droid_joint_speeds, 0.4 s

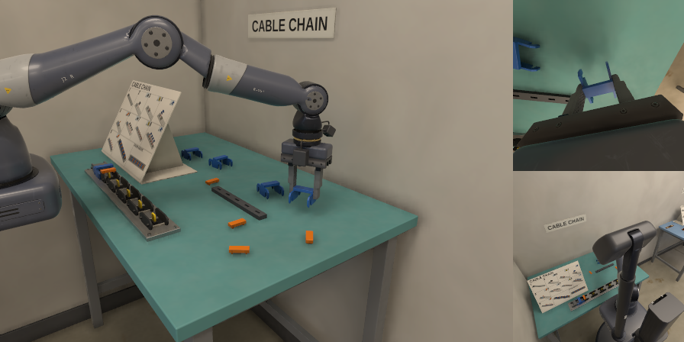R joints 27 80 25 0 75 -51, 659 -304 69, 0 0 -100, 41 -91 0, 51. Torso joints 538. Base. Camera 64 -901 414, 57 75 -33, 80 -60 1

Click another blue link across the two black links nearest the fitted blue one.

[-0.15, -0.60, 1.07, 0.00, -0.46, -0.22, 0.63, 0.000, 0.000, 0.000, 0.000]
